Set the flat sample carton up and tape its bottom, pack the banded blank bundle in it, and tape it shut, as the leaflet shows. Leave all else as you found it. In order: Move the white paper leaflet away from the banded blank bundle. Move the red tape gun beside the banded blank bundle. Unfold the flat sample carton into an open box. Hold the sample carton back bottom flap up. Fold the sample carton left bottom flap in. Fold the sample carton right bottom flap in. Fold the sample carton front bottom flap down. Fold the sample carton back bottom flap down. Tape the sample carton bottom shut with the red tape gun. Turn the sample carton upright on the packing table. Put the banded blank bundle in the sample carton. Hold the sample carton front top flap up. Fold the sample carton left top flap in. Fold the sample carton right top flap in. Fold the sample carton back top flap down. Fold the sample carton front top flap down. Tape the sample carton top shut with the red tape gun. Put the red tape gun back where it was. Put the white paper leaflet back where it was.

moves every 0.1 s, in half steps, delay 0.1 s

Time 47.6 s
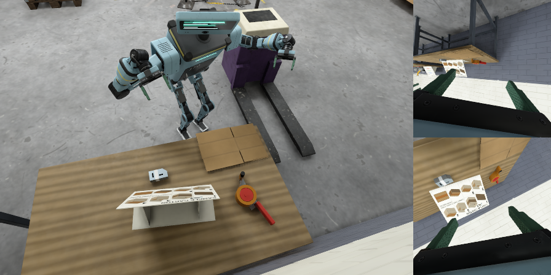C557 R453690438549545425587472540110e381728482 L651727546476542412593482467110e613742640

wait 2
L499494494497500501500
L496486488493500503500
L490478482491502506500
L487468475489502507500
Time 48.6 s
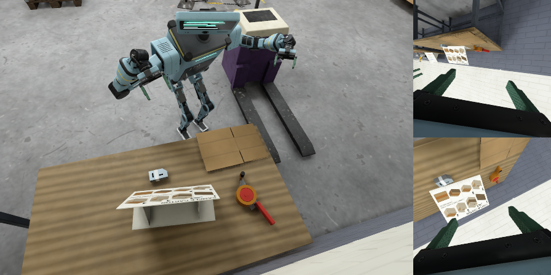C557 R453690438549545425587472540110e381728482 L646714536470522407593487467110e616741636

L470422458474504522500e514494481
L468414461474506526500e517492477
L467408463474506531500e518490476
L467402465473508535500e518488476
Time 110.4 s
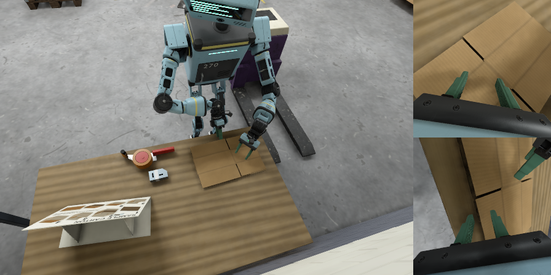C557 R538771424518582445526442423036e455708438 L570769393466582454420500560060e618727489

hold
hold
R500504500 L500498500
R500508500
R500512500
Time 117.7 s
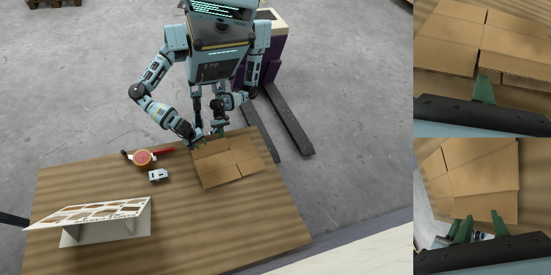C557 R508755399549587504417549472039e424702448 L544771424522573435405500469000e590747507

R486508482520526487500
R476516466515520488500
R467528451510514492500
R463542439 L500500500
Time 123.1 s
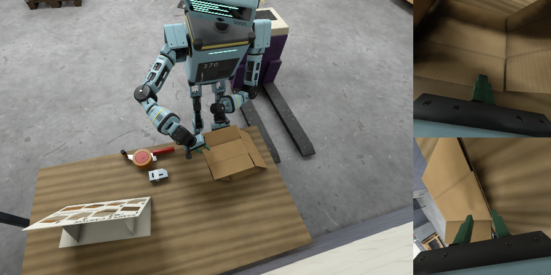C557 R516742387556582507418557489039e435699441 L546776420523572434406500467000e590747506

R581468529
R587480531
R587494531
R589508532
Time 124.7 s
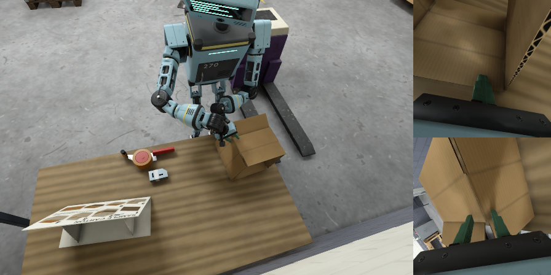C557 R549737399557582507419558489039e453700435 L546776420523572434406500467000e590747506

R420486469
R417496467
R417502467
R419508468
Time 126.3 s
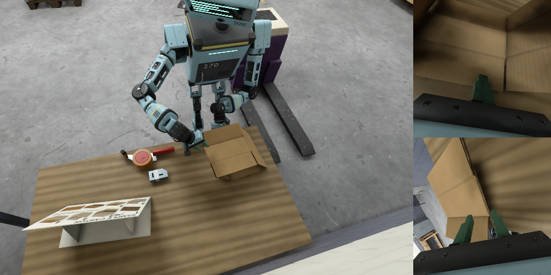C557 R509735385555583506419555480039e431696442 L545774422522573435405500468000e590748507

R460474496479474508509 L505434545496526500525e555504514
R461474494477474507500 L511430550493532500500e567502518
R462474493477474507500 L513428551493534500512e568498519
R460476492479476508500 L515428552494536498500e568494517
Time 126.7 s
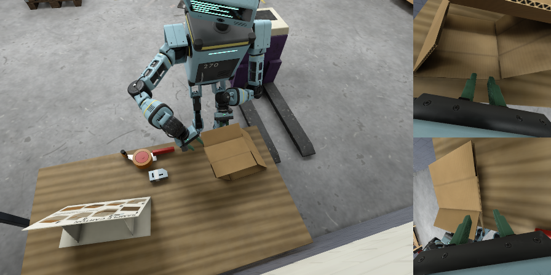C557 R500728384550587502423545456048e426692443 L547759433507570429401499489038e604748511

R461474494480476506505 L513430546492536497504e565490510
R461474494480476506500 L512448529489532491500e557486503
R462474493479476508500 L511466512488528485500
R462474493479474508500 L510476499486528482500
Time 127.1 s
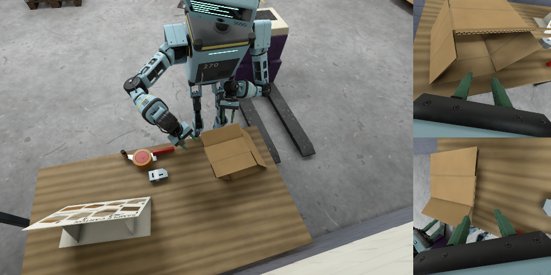C557 R491722383545589496431533436053e422688445 L550747439493564424401506514042e616745511

R462476493480474506505 L509484494484526480504
R462474493480476506500 L510484492484524480500
R460472492479476508500 L510484492485526479500
R462472493479476508500 L510484492485526479500
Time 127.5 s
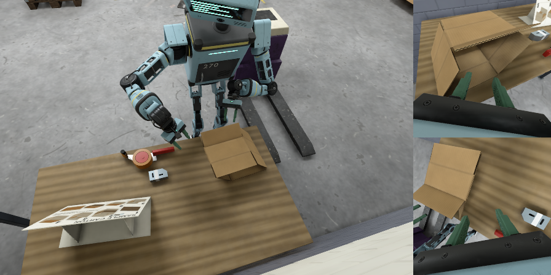C557 R483716381541591490443518420058e418685448 L552743438487557419408523531046e625740510

R464474494480476506500 L509486489484526480503
R477484495488486504500 L509486489484526480500
R492496497496496502503 L509486489485524479500
L511486490485524479500e542464493
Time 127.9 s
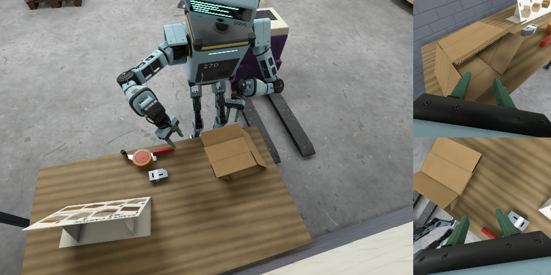C557 R478712380540591486452508413060e415684449 L554740435480550416420541543049e633735510

L511484490484526480504
L511484490484526480500
L508486491484526480500
L509486489484526480500
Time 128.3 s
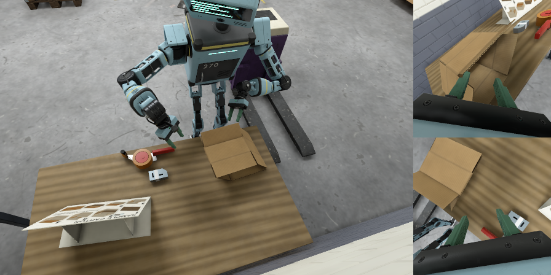C557 R478712380540591486452508413061e416684449 L556736433470543415437558551053e642727509

L509486489485524479504
L510486492485524479500
L510486492484526480500
L510486492484526480500
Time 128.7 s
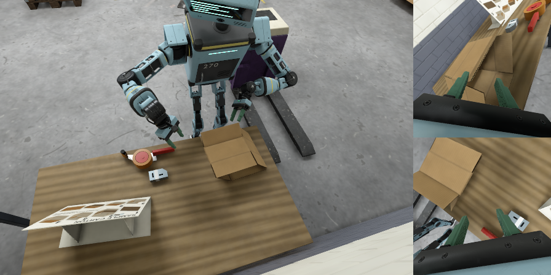C557 R478713380540591486452508413061e416684449 L558733431461538417457573554057e649719509

L510486492484526480503
L508486491485526479500
L507486493486524482500
L505492496491514487500
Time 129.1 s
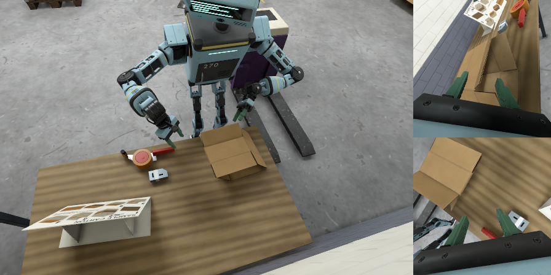C557 R478713380540591486452508413061e416684449 L560730429451536421479584551060e655710509

L503498499
hold
hold
L483516475
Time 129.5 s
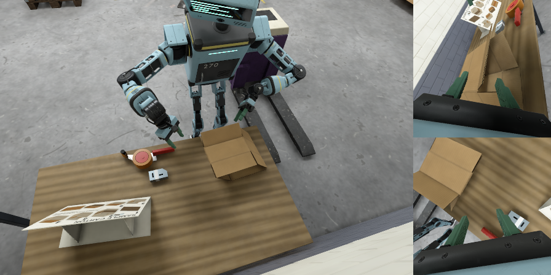C557 R478713380540591486452508413061e416684449 L560730429450536421482585550060e655708509

L464530452500502500492
L463528450
L473520460500500500485e471508467
L477516465e473506471
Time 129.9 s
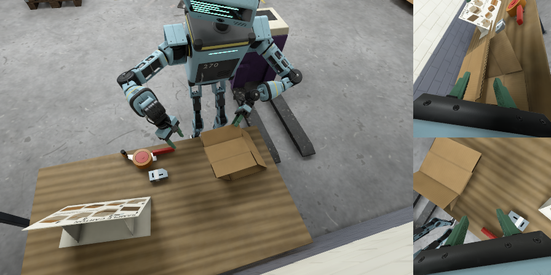C557 R478713380539591486452508413061e416684449 L554735420449536422482585550044e648712501

L480514468e474508474
L487510480e484506485
Le494502494
hold
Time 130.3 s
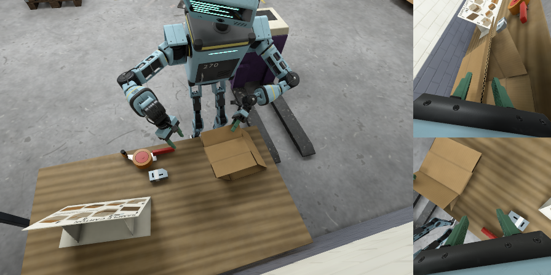C557 R478713380540591486452508413061e416684449 L551737415450536421482585550044e644713498

L499500502500500500460
L500500500500500500460
L500500500500500500460
L500500500500500500472
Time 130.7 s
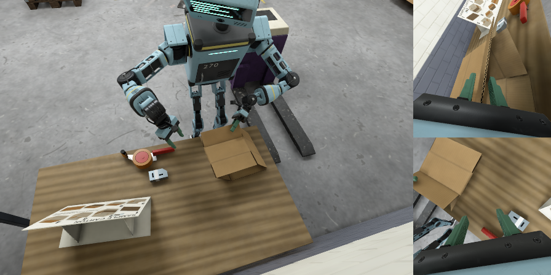C557 R478713380540591486452508413061e416684449 L551737415449536421482585550014e644713498

hold
hold
hold
hold
R510494504501502503497 L500482500
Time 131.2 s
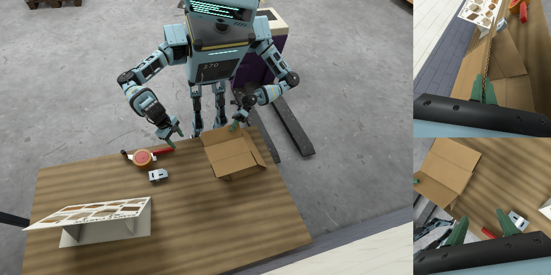C557 R478713380540591486452508413061e416684449 L551737415450536421482585550003e644713498

R517488506501502506500 L500462500502500501500
R522484507503504507500e516486486 L501452498
R522486507503504507500e516484486 L501454498502502501500
R523484505502504508500 L501454498502500501500
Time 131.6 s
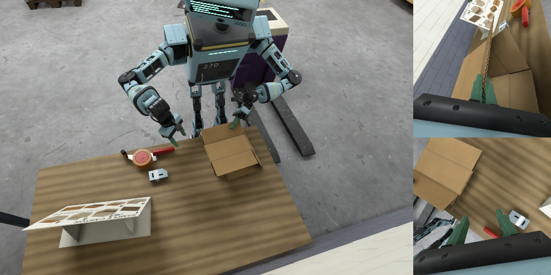C557 R482710382535593487449507414058e418682447 L551728415449537422482584551003e646707495

R522486507502504508500 L502456497503500502500
R522486507502504508500 L503452492513498506500
R522486507503504507497 L505450489522494509500
R520486506503504507500 L506450487528492513500
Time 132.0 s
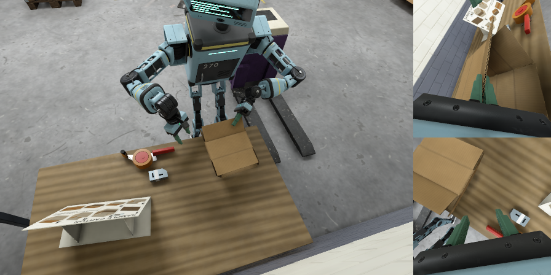C557 R487706383529595488446506416057e423680444 L551718414449542425477577559003e647697491

R520486506503504507497 L508450484530490512500
R522484507502504508500 L509452482532490513500
R523484505502504508500 L509454482533488516500
R523486505501504506500 L510456480532488517500
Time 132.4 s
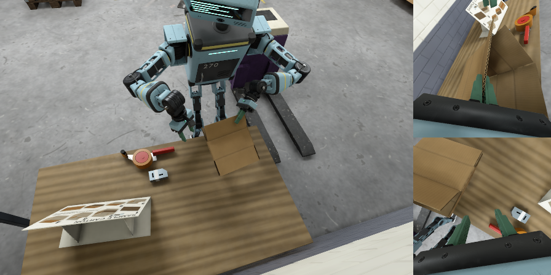C557 R492703384524596488444504418054e428678440 L553708410450555433464558573003e646685487

R522486507501504506500 L511460479530488516500e490458486
R521486508502504508497 L511466479530486516500
R522486507502502508500 L511472479529486518500
R522486507503502507500 L514478478529488518500
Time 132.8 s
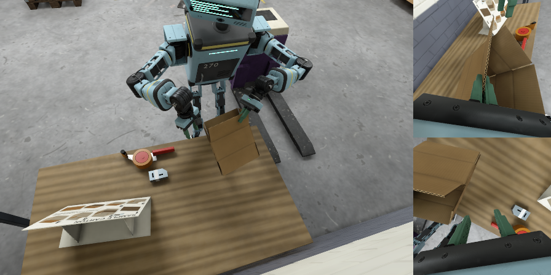C557 R497700386518598489441502419051e433675438 L556700405448563441451534580003e644678484

R522488507503504507500 L514484478529488518500
R521488508502504508500 L514490478529486521500
R525492513502504508500 L516496479528486523500
R551498528 L518502478528486523500
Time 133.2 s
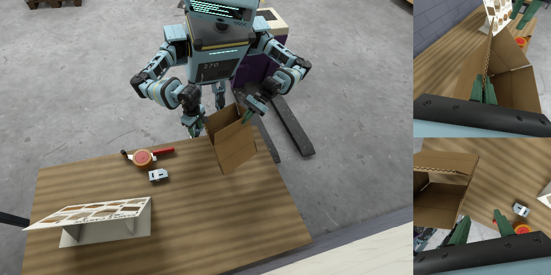C557 R502698388513599491439500421051e438673435 L559698401444566451440508579003e641678482

R575504542 L516508479527488521500
R585508553 L516516479526488523500
R585512556e541488488 L517522480526486523500
R587516557e542478489 L517528480527486524500
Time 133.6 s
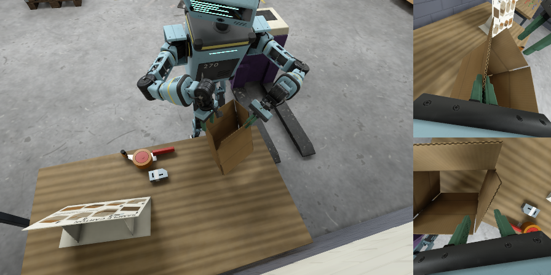C557 R519700398512599491439500421051e447673432 L562701396437565458433481572003e639682481

R585514556e551486490 L516532482526486526500
R587514557 L518538483523486527500
R580514553 L518544483523488527500
R550510534 L516548486525488528500
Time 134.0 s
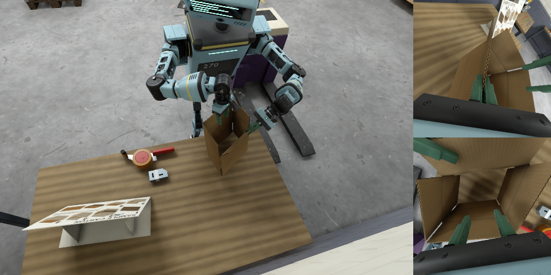C557 R538703410512599491439500421051e460671430 L566710392428560464433456559003e637690481

L512544489520488524500
R499498502 L504542493506492506500e501518506
L496538500490496486500
L494526506480498476500
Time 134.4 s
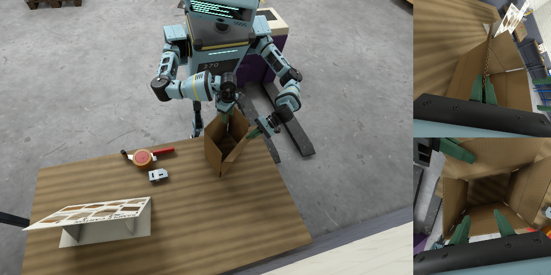C557 R540703411512599491439500421051e461672430 L567719390428558462432449553003e637694482

R500500500 L492516509479500473500
L495508504486502482500
L499510502
hold
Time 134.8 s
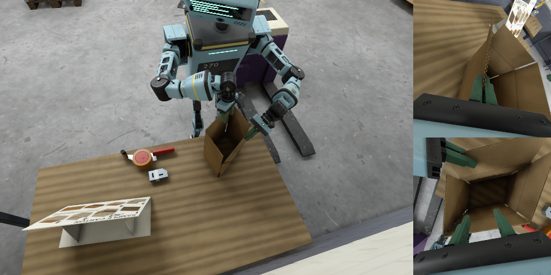C557 R540703411513599491439501421051e461672430 L566720392435562456427464557003e639692483

hold
R527504521498516499500
R551510546495532497500
R564512557493536496500
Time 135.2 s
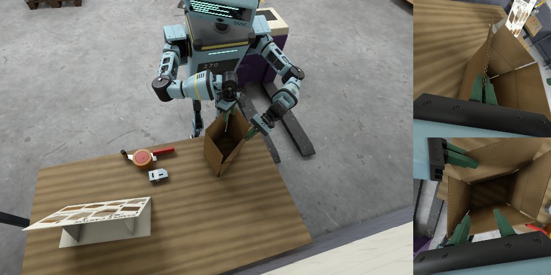C557 R545704416512598488430500429051e466672430 L566720392435562456427464557003e639692483

R561512553494536494497e552496500
R553518547496534495497e551498501
R544526539498528496500e543506503
R527540524499516497500
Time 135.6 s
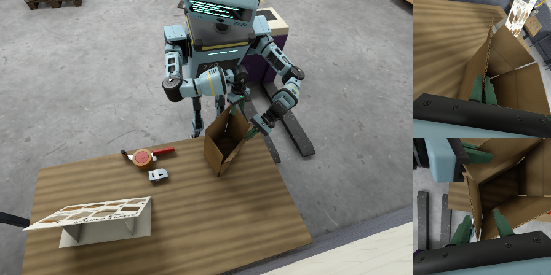C557 R557708427512598481415500448048e477672430 L566719392435562456427463557003e639693483

R511554509498506499496
R500564500500500500500
R501560498
R501536498
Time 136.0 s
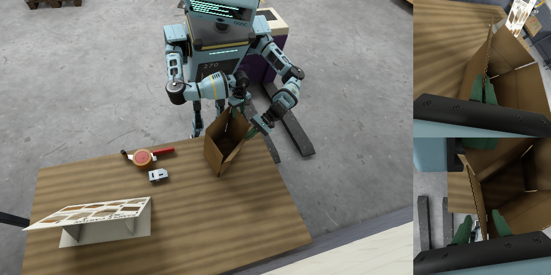C557 R558720428511598481413500450044e477679430 L566720392435562456427464557003e639692483

R500512500
hold
R500500500500500500460
R501500498500500500460
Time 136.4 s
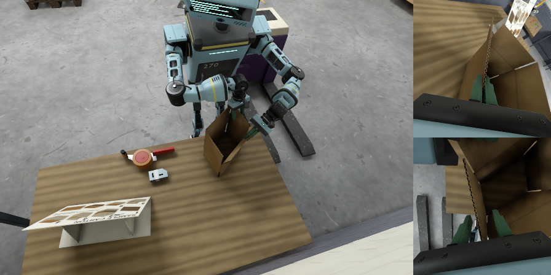C557 R558722428511597481413500450042e477680430 L566719392435562456427464558003e639692483

R501500498500500500460
R501500498500500500473
hold
hold
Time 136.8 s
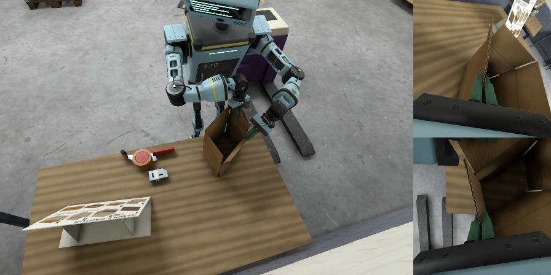C557 R558722428511597481414500450003e477680430 L566719392435562456427464557003e639692483

hold
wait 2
R492500490506490494500 L502510501499500497500
R483500482511480486500 L502510501498500496500
R479502477515476484500 L499510502
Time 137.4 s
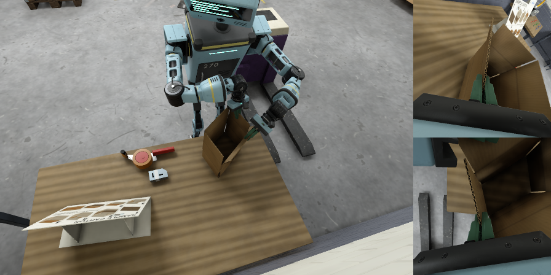C557 R557722426518597486418507443002e472682430 L566719391436562455426465557003e639692483

R479504477514474485500 L498510503498502496500
R482504477514474485500 L498510503498500496500
R481504478514476485500 L498510503498500496500
R481502478514476485500 L497510505
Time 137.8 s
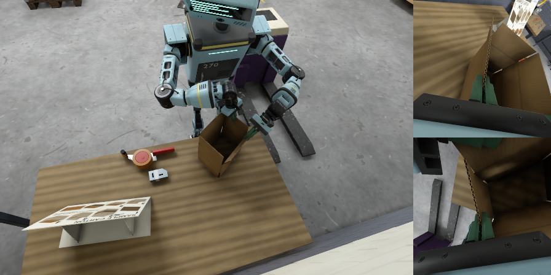C557 R552722422530595500432522430002e461686431 L566719392437563454425468558003e639691483

R481502478515476484500 L497510505498502496500
R486502482521484482500 L497510505492502490500
R492504486524494480500e477520507 L496510507488502485500
R493504489527498479500 L496510507486502482500
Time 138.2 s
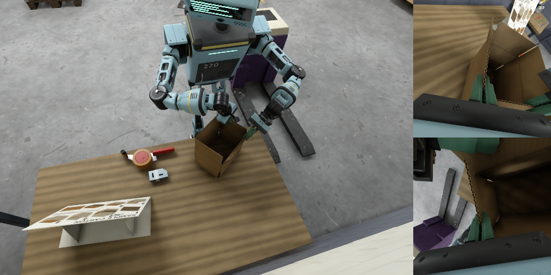C557 R548723418541589518445540427002e455691432 L565719392441564451423475559003e640690483

R495504490527500479500 L494510506486500482500
R495504490527500479500 L496510507486500482500
R495506490528500478500 L493510507486502482500e503484499
R495506490528500478500 L492510509485502479500
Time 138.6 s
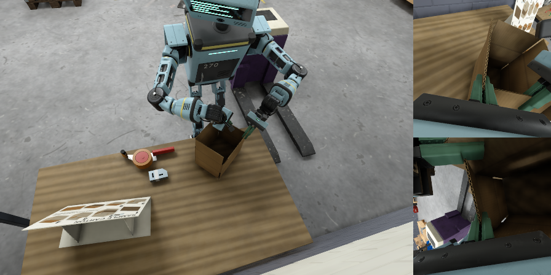C557 R547724416553577535453561437003e452697434 L564719393450566444421490560003e640687483

R495508490526502481519 L492510509487502480500
R490512482514502490500 L492510509491504485500
R480520476497502501535
R476520478486502510500
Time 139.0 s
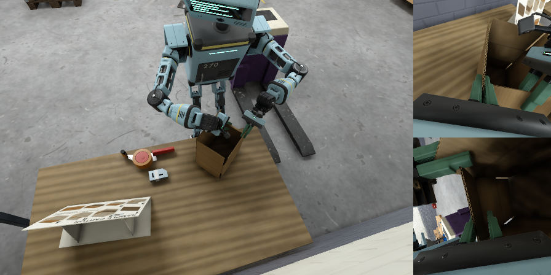C557 R544727414558572539456568441037e451700436 L562719394455566440420499560004e640685482

R474520481483502513527
R472522480480502516500
R472522480480500516518
R471522479479500522500
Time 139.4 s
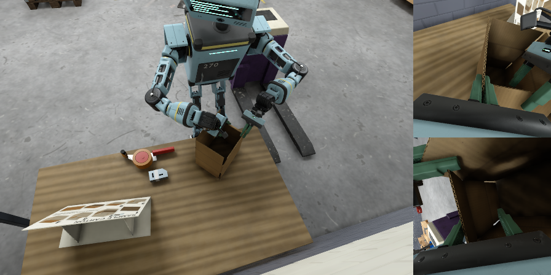C557 R540729410551581529450555434079e449698435 L562719395454566440420499560005e640685482

R474520481477500526508
R472524477475500529500
R473524479474498533507
R470528476472498537500
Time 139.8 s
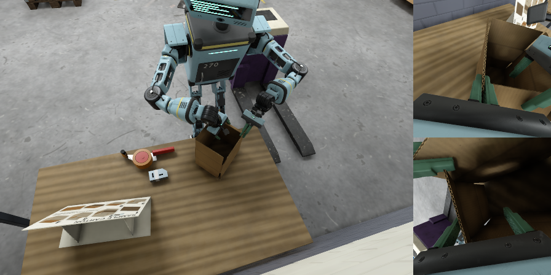C557 R537729408538591516443537427100e450693434 L562719395454566440420499560005e640685482

R472528477472496537506e515470491
R470532476471496538500
R473534479469496537500
R474550481476498534500
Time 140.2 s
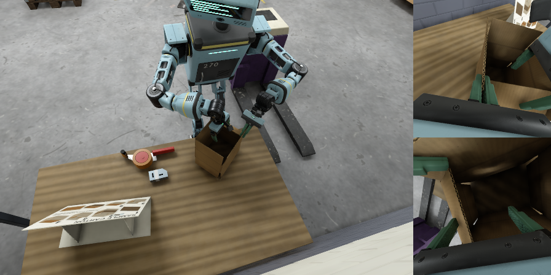C557 R533732405517598502439512422106e453687432 L562719395454566440421499561005e640685482

R490542494485498524503
R502546508493498515500
R506544513496498510500
R497496501493498503500
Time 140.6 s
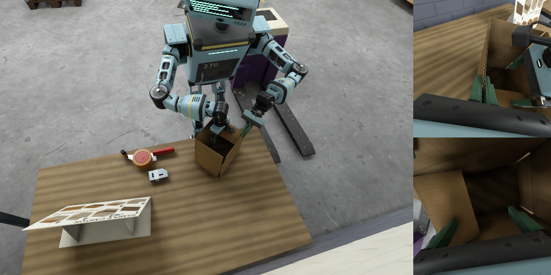C557 R533739405508600497438503421109e457689432 L562719395454566440421500561004e640685482

R486438484490498496500
R482402477492498495500
R483398478493500496500e483446497
R483398475493500496500
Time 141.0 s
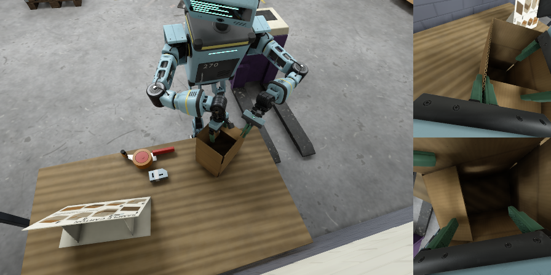C557 R530722402512599492439501421109e453681431 L562719395455566440421501561003e640685482

R476406466495500497500
R464432449
R452464434501500498500
R452496434
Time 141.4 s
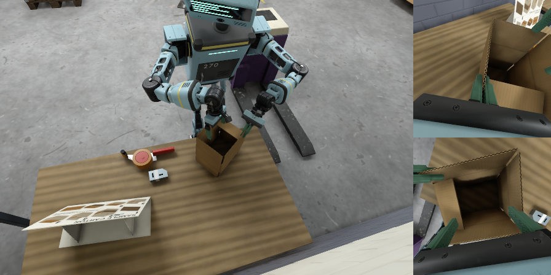C557 R522706391514599490439501421109e450674432 L562719395454566440421501561003e641685482

R460520444
R482540472
R503546499
R522534526499500502500e500510500
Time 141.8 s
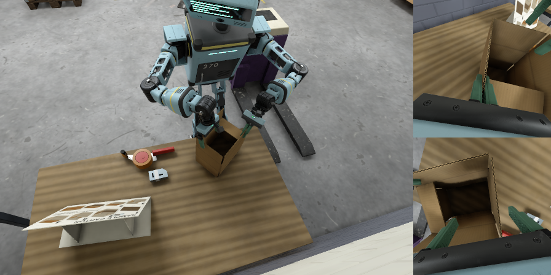C557 R518713385514599491439501421109e449677432 L562719394455566440421501561003e641685482

R529518540501500503500
R533516545
R534528543
R532538539
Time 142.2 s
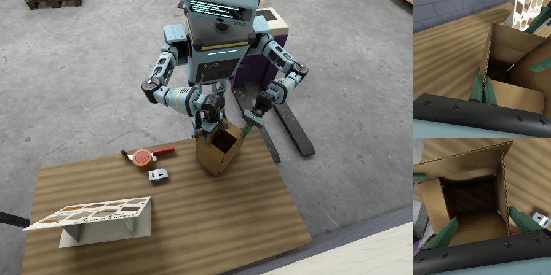C557 R524717393513599490439500421110e450679432 L562719395454566441421501562003e641685482

R527546536
R520554524
R512562515
R508568510
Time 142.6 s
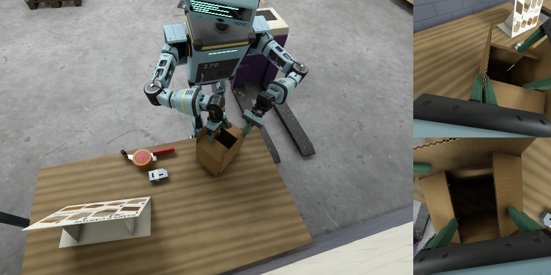C557 R528726399512599489439499421109e451684432 L562719395454566441421501562003e641685482

R506570506 L502512497499498494500
R503550502 L498514499492498486500
L494516501485498479500
L496516502489500484500
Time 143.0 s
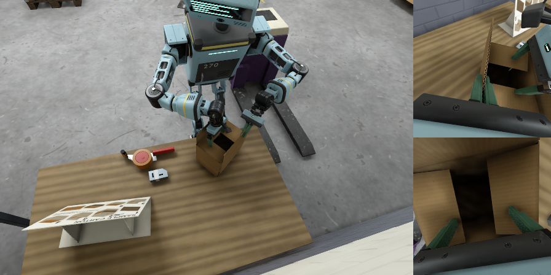C557 R529735399512599489439499421110e451688432 L562719396460566436422511561003e640684482

hold
hold
L498518499491498487500
L493522503483498475500
